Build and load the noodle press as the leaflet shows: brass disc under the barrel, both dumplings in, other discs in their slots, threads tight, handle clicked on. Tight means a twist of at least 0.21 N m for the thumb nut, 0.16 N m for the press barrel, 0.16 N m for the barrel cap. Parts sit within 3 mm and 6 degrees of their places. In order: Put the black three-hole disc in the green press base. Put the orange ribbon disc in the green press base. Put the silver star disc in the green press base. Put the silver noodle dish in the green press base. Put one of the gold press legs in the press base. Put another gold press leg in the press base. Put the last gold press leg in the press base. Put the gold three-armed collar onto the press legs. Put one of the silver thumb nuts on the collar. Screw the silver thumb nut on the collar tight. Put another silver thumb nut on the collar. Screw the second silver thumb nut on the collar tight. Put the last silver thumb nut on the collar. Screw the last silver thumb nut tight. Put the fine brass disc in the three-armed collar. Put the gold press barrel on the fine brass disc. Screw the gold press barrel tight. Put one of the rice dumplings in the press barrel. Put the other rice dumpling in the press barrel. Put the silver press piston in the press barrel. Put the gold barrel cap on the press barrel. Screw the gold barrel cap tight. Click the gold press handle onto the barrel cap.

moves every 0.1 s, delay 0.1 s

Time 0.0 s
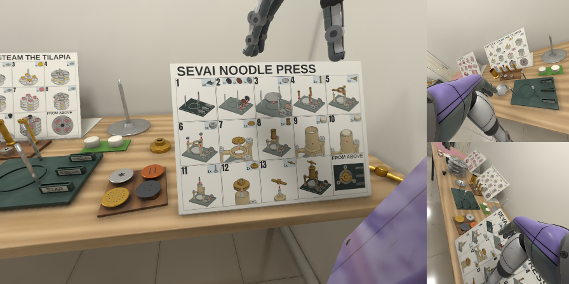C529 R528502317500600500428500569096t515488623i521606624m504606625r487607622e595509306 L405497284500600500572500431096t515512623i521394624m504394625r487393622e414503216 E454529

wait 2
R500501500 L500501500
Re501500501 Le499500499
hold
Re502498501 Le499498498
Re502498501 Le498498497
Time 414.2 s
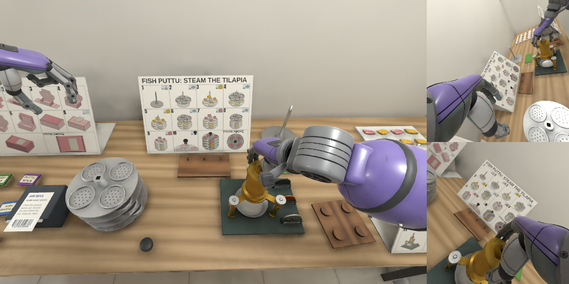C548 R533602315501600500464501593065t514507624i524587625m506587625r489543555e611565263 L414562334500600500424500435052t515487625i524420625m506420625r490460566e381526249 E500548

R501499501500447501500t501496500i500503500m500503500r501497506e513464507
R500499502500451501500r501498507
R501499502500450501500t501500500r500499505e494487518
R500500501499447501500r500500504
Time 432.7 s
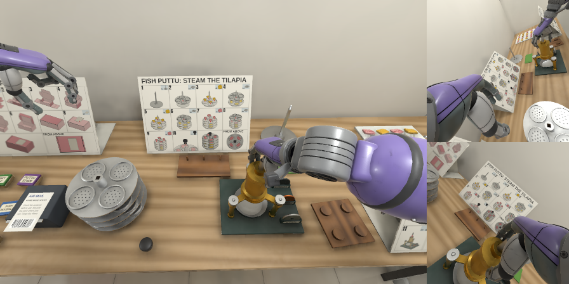C548 R534602315500600500470500595058t515510624i524585625m505582625r490543555e612560265 L414562334500600500424500435052t515487625i524420625m506420625r490460566e381526249 E500548

hold
R499500500500500500500
hold
hold
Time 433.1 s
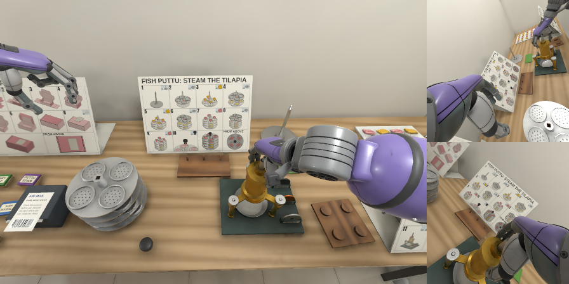C548 R534602315500600500470500595058t516510625i524584626m506582625r490543555e613559265 L414562334500600500424500435052t515487625i524420625m506420625r490460566e381526250 E500548

hold
R500500500
hold
R499500500t505529495i497484498
hold
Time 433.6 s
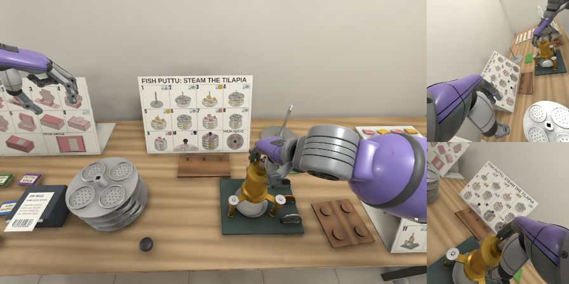C548 R535602315500600500470500595058t516510625i524585626m506582625r490543555e613559265 L414562334500600500424500435052t515487625i524420625m506420625r490460566e381526249 E500548

hold
R500500500500500500500
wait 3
R498500499500507500500t504528496i498485499
R495500498500514500500t504526496i498486499m500489498
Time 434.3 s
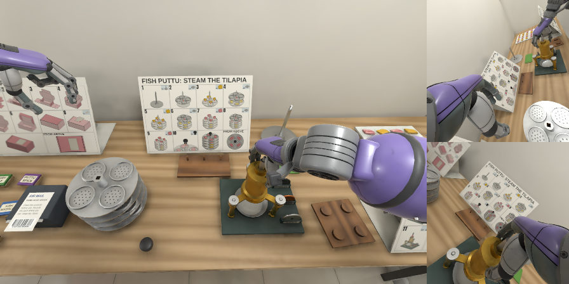C548 R535602315500600500470500595058t516510625i523585625m506582625r490543555e613559265 L414562334500600500424500435052t515487625i524420625m506420625r490460566e381526249 E500548

R495500498500518500500t505525496m500490498
R497500499500517500500t510524497i498487499
R500500500500495500500t515523497
hold
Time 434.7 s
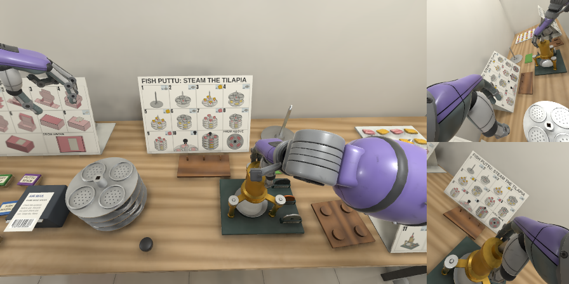C548 R534602315501600500485500599058t509511624i523584625m506583625r490543555e609563267 L414562334500600500424500435052t515487625i524420625m506420625r490460566e381526249 E500548

hold
hold
hold
R499500500500500500500t511526496i498486499m500489498
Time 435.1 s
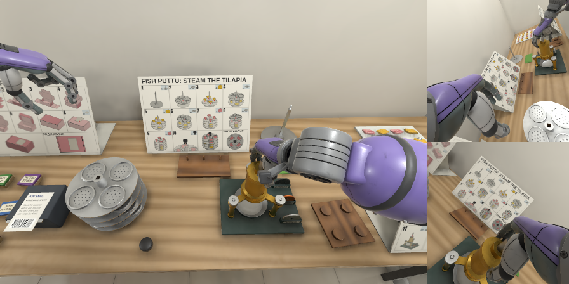C548 R534602315501600500479500598058t513510624i523585625m506583625r490543555e611562266 L414562334500600500424500435052t515487625i524420625m506420625r490460566e381526249 E500548

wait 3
Rt507518498i499490499m500492498
Rt502505500i500497500m500498500
Rt500499500i500501500m500501500
Rt500499500i500501500m500501500
Rt501499500i500502500m500502500
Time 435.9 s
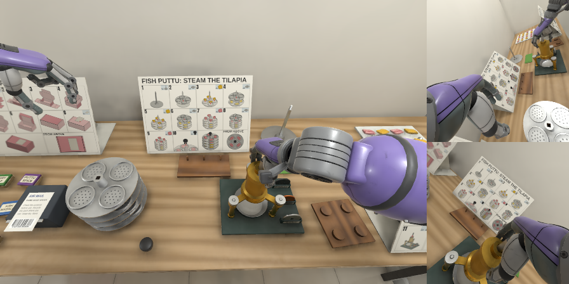C548 R534602315501600500478500598061t513508624i523586625m506583625r490543555e611561266 L414562334500600500424500435052t515487625i524420625m506420625r490460566e381526249 E500548

Rt501498500i500503500m500502500
Rt501497500i500503500m500503500
Rt501498500i500501500
Rt501496500i500502500m500504500r500498504
Rt501494500i500505500m500507500r500499505
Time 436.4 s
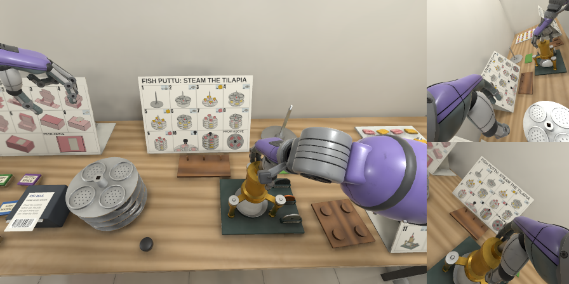C548 R534602315501600500479500598069t514504624i523589625m506588625r490542556e611562266 L414562334500600500424500435052t515487625i524420625m506420625r490460566e381526249 E500548

Rt501495500r500499505
Ri501502500r500499506
R500498500i501501500r500499505
R500491500r500499504
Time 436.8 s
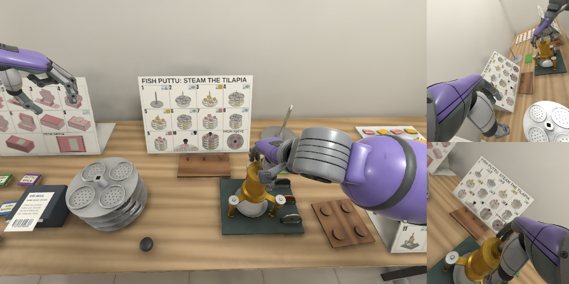C548 R534602315501600500479500598079t515500624i524593625m506594625r490541563e611562266 L414562334500600500424500435052t515487625i524420625m506420625r490460566e381526249 E500548

R499482499500501500500
R499471499
R500464500m501501500
R500460501
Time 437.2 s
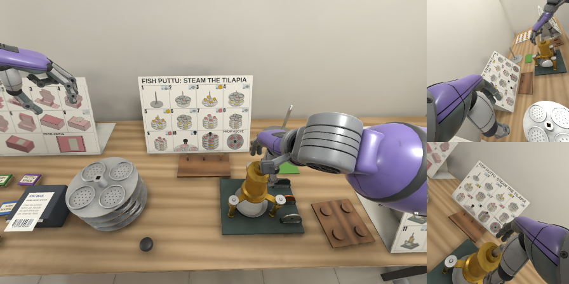C548 R534591315500600500480500598079t515499624i524594625m506594625r490540566e610558270 L414562334500600500424500435052t515487625i524420625m506420625r490460566e381526250 E500548

R502463501t500502500m500499500
R507472504500501500500t500501500i500499500
R515482507500503500500t500503500i500497500m500497500
R529488512500506500500t500505500i500498500m500498500
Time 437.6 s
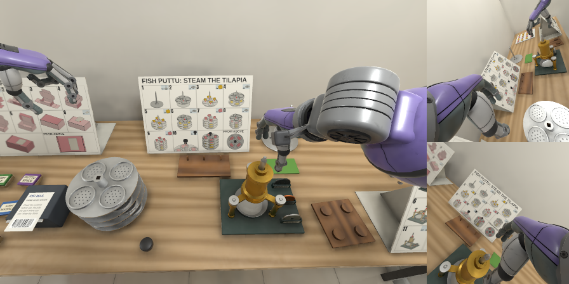C548 R537579316500600500482500598077t515501624i524593625m506593625r490540566e611553272 L414562334500600500424500435052t515487625i524420625m506420625r490460566e381526249 E500548

R540490517500508500500t500512501i499495501m500495500r500500498
R547490520500510500500t500504500i500495500m500495500r500500501e522480475
R548490520500510500500t500504500i500498500m500498500r500501500
R549490521500510500500t501512499i500494499m500494499r500501498
